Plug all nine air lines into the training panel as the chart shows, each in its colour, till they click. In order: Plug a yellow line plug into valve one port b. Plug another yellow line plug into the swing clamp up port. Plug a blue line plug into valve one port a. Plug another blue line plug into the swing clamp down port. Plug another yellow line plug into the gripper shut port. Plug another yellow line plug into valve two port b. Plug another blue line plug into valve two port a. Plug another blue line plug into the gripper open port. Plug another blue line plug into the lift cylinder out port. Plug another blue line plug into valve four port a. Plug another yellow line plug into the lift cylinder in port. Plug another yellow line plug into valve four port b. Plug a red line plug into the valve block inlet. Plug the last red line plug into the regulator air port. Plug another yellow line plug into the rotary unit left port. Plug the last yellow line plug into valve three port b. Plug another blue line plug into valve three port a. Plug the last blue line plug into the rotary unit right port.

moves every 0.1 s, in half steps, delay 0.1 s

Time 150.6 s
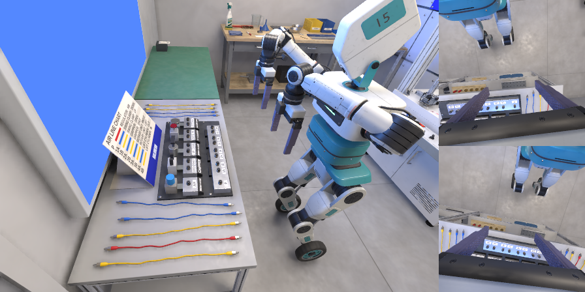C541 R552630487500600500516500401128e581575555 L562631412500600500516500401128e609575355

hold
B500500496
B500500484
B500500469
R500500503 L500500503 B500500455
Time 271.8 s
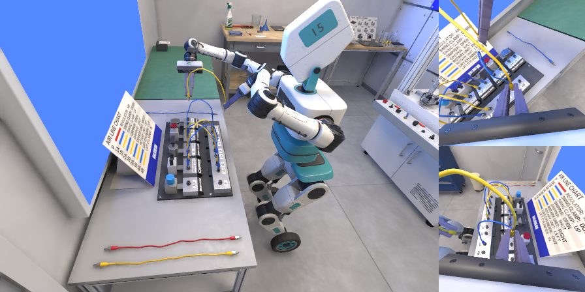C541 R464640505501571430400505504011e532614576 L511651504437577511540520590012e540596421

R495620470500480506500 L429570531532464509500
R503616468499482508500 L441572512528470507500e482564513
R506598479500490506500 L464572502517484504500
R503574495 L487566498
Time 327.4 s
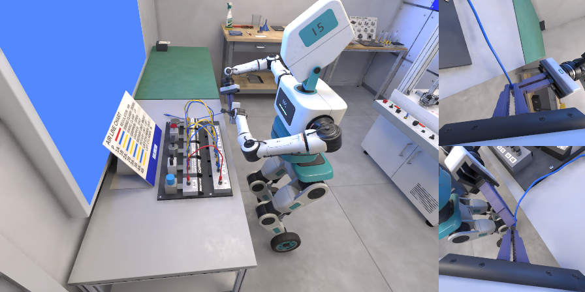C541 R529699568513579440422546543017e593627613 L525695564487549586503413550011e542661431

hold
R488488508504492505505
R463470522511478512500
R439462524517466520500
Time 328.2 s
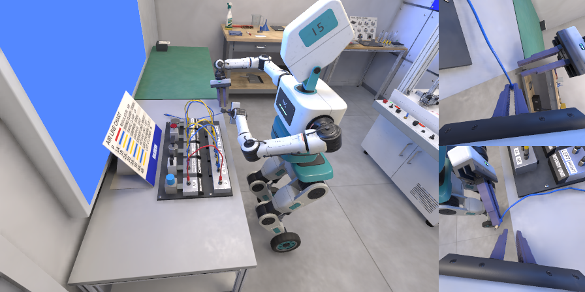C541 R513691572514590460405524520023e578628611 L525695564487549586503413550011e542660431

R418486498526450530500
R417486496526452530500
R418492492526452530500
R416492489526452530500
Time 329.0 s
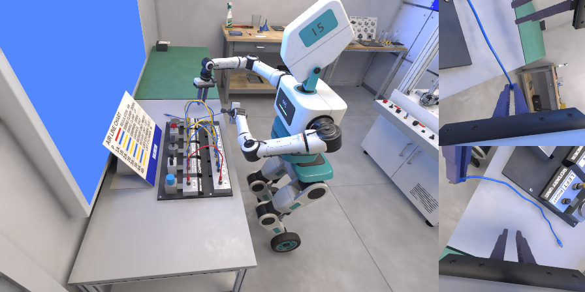C541 R476686569485599499415486449023e555625601 L525695564487549586503413550011e542661431

R397486465526454533500
R391486460528454532500e453494462
R385484457529456533500e452492457
R384482459529456533500
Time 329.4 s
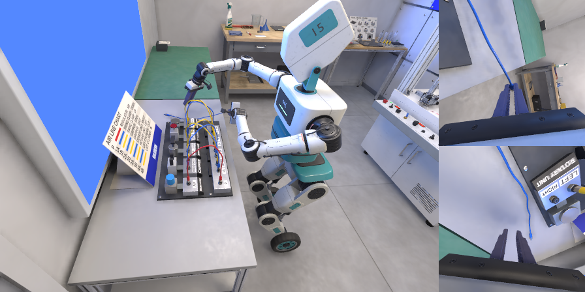C541 R450683561457590509447483417023e545625594 L525695564487549586503413550011e542661431

R386486464531456532500
R400500474529458530500
R422514481527462527500
R451518490517474520500
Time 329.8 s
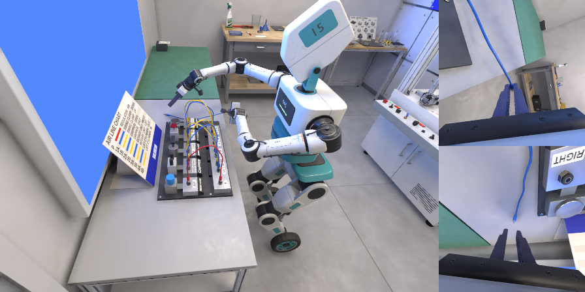C541 R427681553435576510479495402023e536625585 L525695564487549586503413550011e542661431

R479510497508488509500
hold
hold
hold
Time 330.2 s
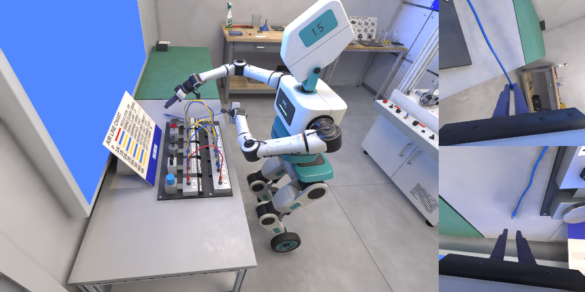C541 R423683552430571509488501401023e535628583 L525695564487549586503413550011e542661431

R500502500
hold
R500502500
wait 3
R500534500
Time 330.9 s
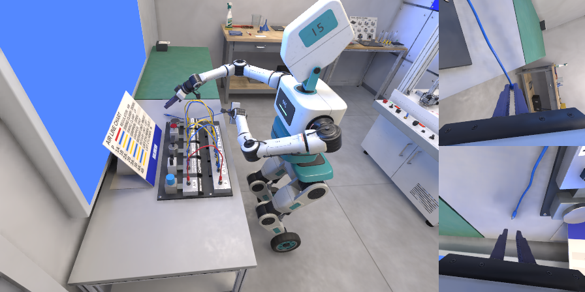C541 R423683552430571509487500401023e535628583 L525695564487549586503413550011e542661431

R503566500498498501500
R503578500
R503566500
R502540499
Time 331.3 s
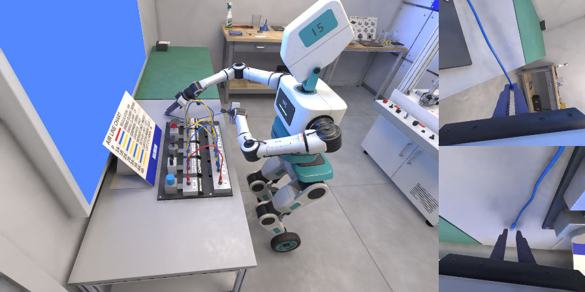C541 R423696552430571508488499401023e535632583 L525695564487549586503413550011e542661431

R500514500
hold
R500504500502500499493
hold
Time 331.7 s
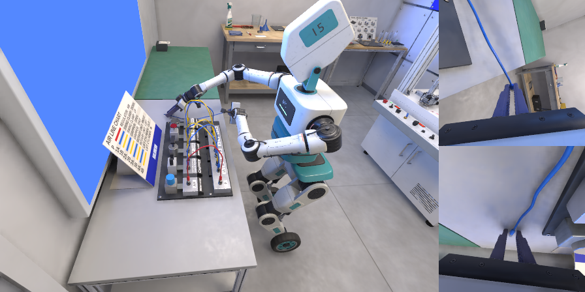C541 R423699552429570508488499401023e535635583 L525695564487549586503413550011e542661431

hold
hold
hold
R500504503500500500493
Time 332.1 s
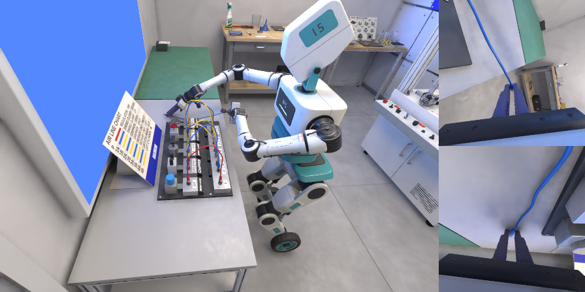C541 R423699552429570508489500401016e535634582 L525695564487549586503413550011e542661431

hold
R500504503500500497495
hold
R500504503500502500495
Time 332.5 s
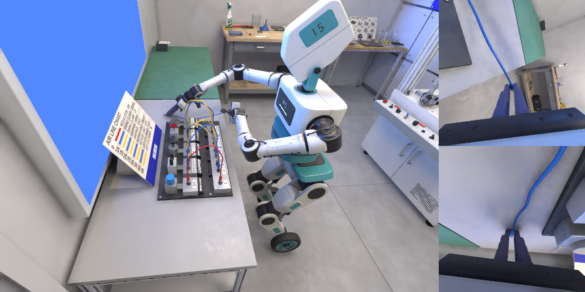C541 R423699552430571508489500401013e535634582 L525695564487549586503413550011e542661431

hold
hold
R514464498495506494500 L499462493497498503500
R529424493487512488500 L498428480490498506500e479456489
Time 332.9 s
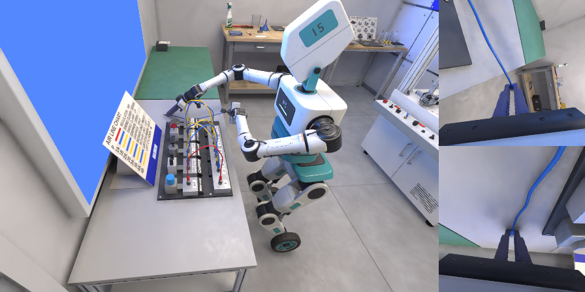C541 R424699552430571508488499401013e535635582 L525695564487549586503413550011e542661431

R546412486472522480500 L502426451479496513500e472436477
R559430480459530472500 L502446421473494518500e473438460
R562448477455532467500 L498462401471492518500e476440449
R563460474454532466500 L497474391471492518500e481438448
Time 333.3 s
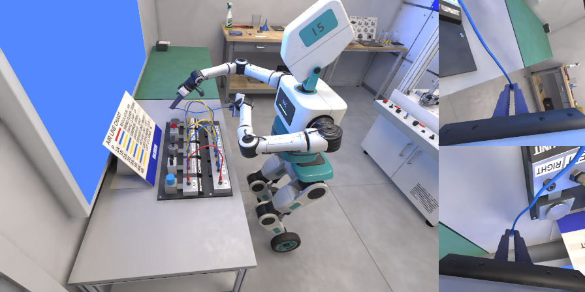C541 R432684550441580504472483406013e537627586 L525681553479558579509421561011e537650425

R560468474454534466500 L495480382469492519500e485438441
R557472474454534466500 L491484375468492518500e491440439
R553474472454532466500 L485486372468492518500e497440439
R549476470455532465500 L483486371468492521500e501440435
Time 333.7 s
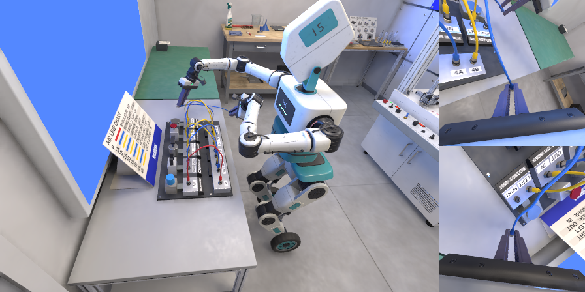C541 R445676544461591486443465426013e538624587 L524676528465570563515438577011e533637412

R542476469457532463500e500498497 L476484372468494521500e508442437
R536476468457532463500e495498494 L470480375468494518500e512442438
R529476469458532462500 L462476384468492518500e515444444
R525472470460532461500 L454472394468492521500
